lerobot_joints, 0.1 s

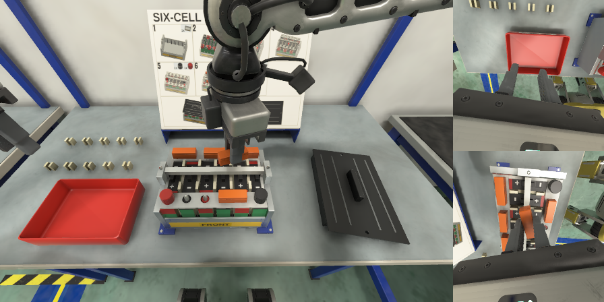R joints 115 18 -99 112 -68 81 -18, 331 -12 185, 0 0 -100, -95 -31 0, 17. L joints 120 82 -97 123 -74 106 -147, 319 342 217, 0 0 -100, -17 -99 0, 36. Torso joints 409. Base. Head 0 49. Camera 118 0 430, 66 0 -75, 0 -100 0
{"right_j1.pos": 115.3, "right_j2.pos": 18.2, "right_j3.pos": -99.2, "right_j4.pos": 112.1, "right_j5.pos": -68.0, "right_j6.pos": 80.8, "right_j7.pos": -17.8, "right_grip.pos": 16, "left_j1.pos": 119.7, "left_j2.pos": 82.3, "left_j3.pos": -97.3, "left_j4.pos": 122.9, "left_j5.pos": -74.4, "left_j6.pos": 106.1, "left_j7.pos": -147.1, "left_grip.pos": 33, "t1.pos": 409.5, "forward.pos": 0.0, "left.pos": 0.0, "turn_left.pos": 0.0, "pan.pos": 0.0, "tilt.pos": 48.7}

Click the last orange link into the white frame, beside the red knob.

{"right_j1.pos": 116.2, "right_j2.pos": 11.9, "right_j3.pos": -99.1, "right_j4.pos": 111.6, "right_j5.pos": -67.1, "right_j6.pos": 78.2, "right_j7.pos": -3.8, "right_grip.pos": 0, "left_j1.pos": 119.7, "left_j2.pos": 82.3, "left_j3.pos": -97.4, "left_j4.pos": 122.9, "left_j5.pos": -74.4, "left_j6.pos": 106.1, "left_j7.pos": -147.1, "left_grip.pos": 33, "t1.pos": 409.5, "forward.pos": 0.0, "left.pos": 0.0, "turn_left.pos": 0.0, "pan.pos": 0.0, "tilt.pos": 48.7}
